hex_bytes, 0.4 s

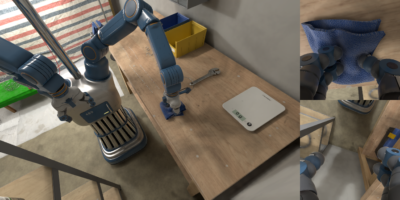R -364 456 322, 0 100 0, 70 0 71, 79, tips 0 -51 116, 15 51 117, -15 50 118. L 25 608 402, 0 100 3, 36 3 -93, 21, tips 0 23 115, 16 -20 116, -14 -21 116. Camera 642, -12 80 59, 99 14 0

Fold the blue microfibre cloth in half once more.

8008008008008008004DB80080080080080080080080080079478980B80B7E5495CC080080F8087FB7F180D800800800
